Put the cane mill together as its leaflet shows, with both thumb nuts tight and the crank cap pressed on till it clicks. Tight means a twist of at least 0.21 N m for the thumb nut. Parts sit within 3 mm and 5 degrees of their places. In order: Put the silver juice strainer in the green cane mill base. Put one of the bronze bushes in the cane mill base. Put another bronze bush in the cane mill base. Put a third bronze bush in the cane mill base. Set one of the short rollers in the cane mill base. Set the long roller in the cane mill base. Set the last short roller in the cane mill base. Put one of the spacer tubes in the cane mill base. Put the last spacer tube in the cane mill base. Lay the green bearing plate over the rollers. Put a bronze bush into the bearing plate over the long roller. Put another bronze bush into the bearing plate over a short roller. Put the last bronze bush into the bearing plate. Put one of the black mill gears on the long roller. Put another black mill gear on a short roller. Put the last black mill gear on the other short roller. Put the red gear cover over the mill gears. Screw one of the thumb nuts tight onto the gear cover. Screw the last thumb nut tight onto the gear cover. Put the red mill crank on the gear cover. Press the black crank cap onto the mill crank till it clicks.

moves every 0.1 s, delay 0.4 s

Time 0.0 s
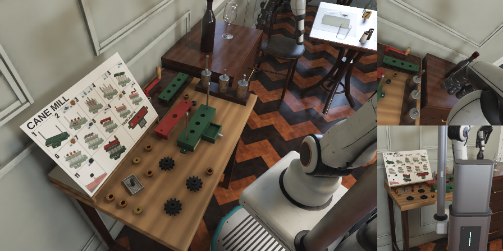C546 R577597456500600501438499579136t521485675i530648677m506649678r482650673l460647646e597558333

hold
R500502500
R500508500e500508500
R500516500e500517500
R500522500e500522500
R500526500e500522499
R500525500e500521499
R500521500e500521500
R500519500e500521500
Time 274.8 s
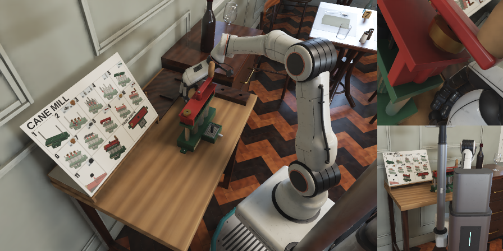C546 R508690473499600500401499485013t522550676i533586678m508583677r486558580l469559573e580590397

R491462488
R486453481500499500500
R484449476t501516494m500493497r500501500
R487449472500499500500t502519494i498490497m500492497
R494451468t502521492i498489496m500491496
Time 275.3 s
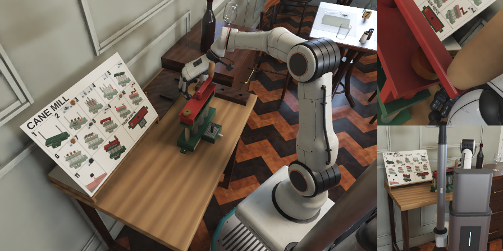C546 R507682473499600500401499485014t522549676i534586677m509583677r485560579l469559572e581588394

R500453465499500501500t502523492i498487496m499490496
R508456462
R514459460t502523492m499489495
R518465461499501500500
R519473463
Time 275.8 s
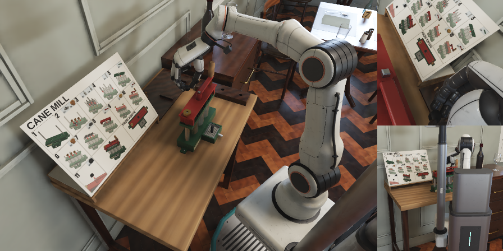C546 R500656459499600501401499484013t522550676i534586678m509583677r486561580l469559572e585583381

R518483470t502521493m500491496
R514492479499500500500
R509503488
R504510495
R501509499t501517494i497490496m500493497
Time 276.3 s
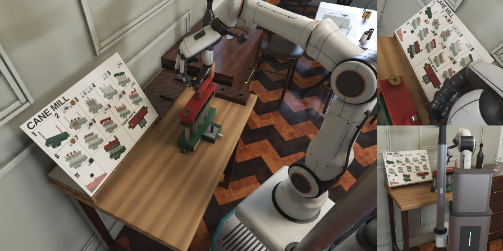C546 R506637440497600501401498485012t522550675i534586678m508583677r486561580l469559572e596579362

R501503500499500500500t501513496i498492497m500495498r500501499
hold
Rt501514496
Rt501515495i498491497
hold
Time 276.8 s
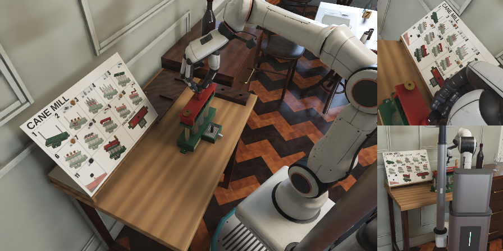C546 R511637432497600500401497486013t521550676i534586678m508583677r486561580l469559572e600579356

hold
R501500501m500494497
hold
hold
hold
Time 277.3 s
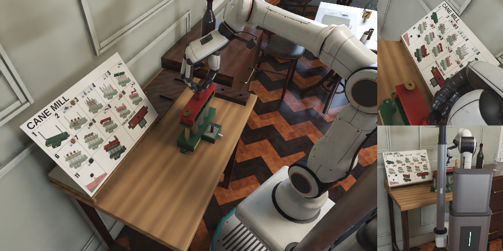C546 R511637432497600500401497486013t521550676i534586677m508583677r486562579l469559572e600579356

R501503501t501517495i498490497
R501506501499500499500
R501507501
R501505500
R501502500t501515495
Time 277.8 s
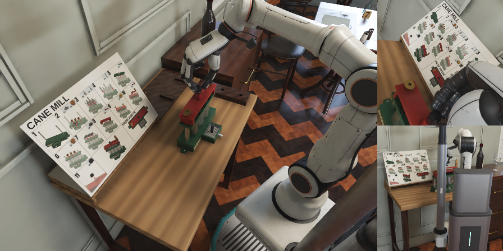C546 R511637432497600500401497486013t521550676i534586677m508583677r486562579l469559572e600579356

R501500500
hold
hold
R501502500
R501505500500500501500
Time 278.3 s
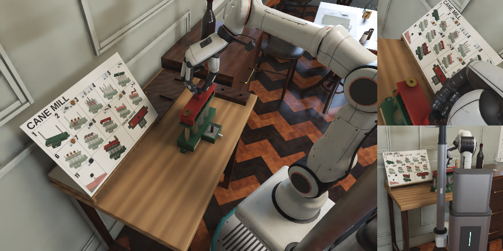C546 R511640433498600499401498486013t521550676i534586678m508583677r486562579l469559572e599579357

R500506500
R501507500t501516495
R501507500499500500500t501519493i498488496m500492497
Rt502523491i498487495m500491496
Rt502525491i498486495m500490496
hold
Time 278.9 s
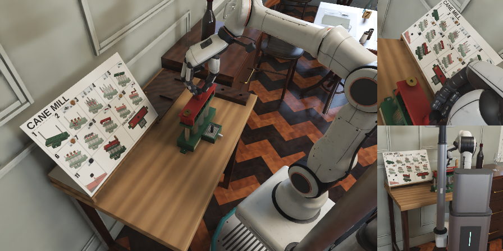C546 R511641433497600499401497486013t521550676i533586678m508583676r486562579l469559572e599579357

R500505500
R500501500
R500497499
R500497499
Rt502522492i497487496m500491496
hold
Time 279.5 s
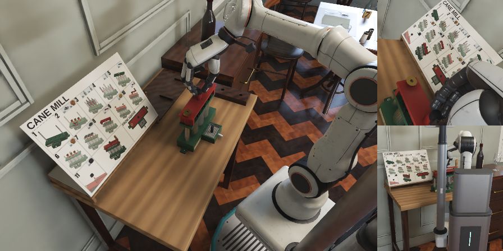C546 R511641433497600498401496486012t521550675i534586677m508583676r486562579l469559572e599579357

Rt502523491i497486495m500490495
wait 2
Rt501512497i499493498m500495498
Rt500501500i500501500m500500501
Rt500499500m500501500
Rt500499500i500502500m500502500
Rt500499499i500502500m500502499
R501497500t500499500i500503500m500503500
R502488500t500491500i500508500m500511500r500498505l501498504
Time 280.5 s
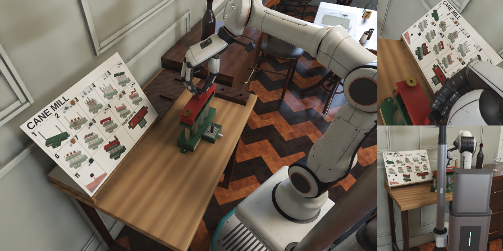C546 R511641433497600498401497486014t521549676i534586678m509583677r486562579l469559572e599579357

R504477499t500484501i500513501m500516501l500498504
R512464495t500481501i500517501m500518501r500497510l501497508
R520456491i500511500r500499506l500499505
R523456489m500506500r500500505l501500505
R520463491r500500503l501500502
R514478494r500500503l501500502
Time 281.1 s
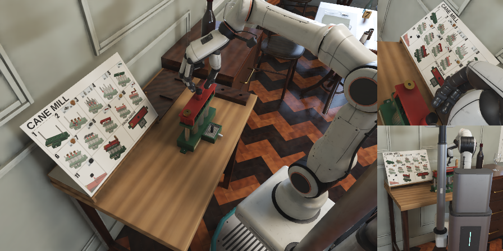C546 R511635433497600498401497486035t521539676i534596678m509595677r486560583l469558575e599579357

R508491497l500500502
R504499499r500499502l500500502
Rl500499502
Rr500499502
hold
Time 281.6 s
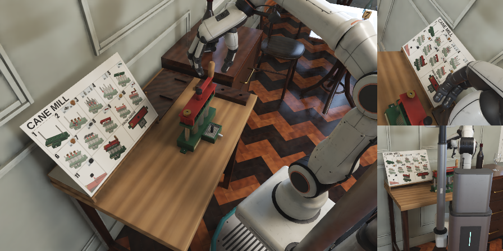C546 R521616428496600499401496486059t521526677i534607678m509607678r486558591l470556582e602580351

hold
hold
hold
hold
hold
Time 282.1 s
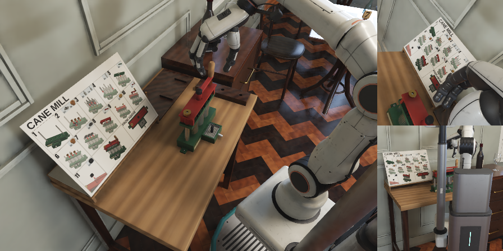C546 R522616428497600498401497486059t521526677i534607678m509607678r486557594l469555585e602580351

hold
hold
hold
hold
hold
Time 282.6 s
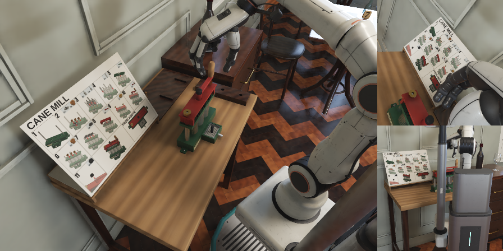C546 R522616428497600498401497486059t521526677i534607678m509607678r486557594l469555585e602580351

hold
hold
hold
hold
hold
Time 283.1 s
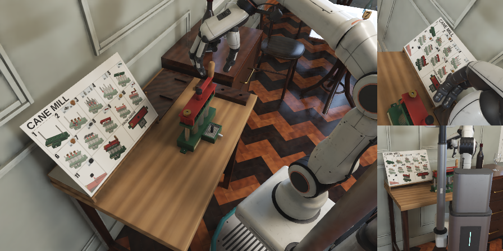C546 R522616428497600498401497486059t521526677i534607678m509607678r486557594l469555585e602580351

done
